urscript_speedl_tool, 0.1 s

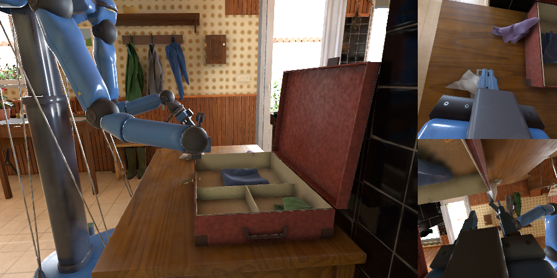R -49 240 817, -3 38 93, -100 0 -3, 50. L -65 246 1135, 63 77 -1, -3 0 -100, 2. Base. Camera 388, -1 24 97, 100 2 0

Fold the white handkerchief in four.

speedl(in_tool([0.000, 0.000, 0.000, 0.00, 0.00, 0.00]), a=5) # right
rq_move(120) # right
speedl(in_tool([0.046, 0.065, -0.095, -0.05, 0.10, 0.06]), a=5) # left
rq_move(255) # left
set_base([0.000, 0.000, 0.00])
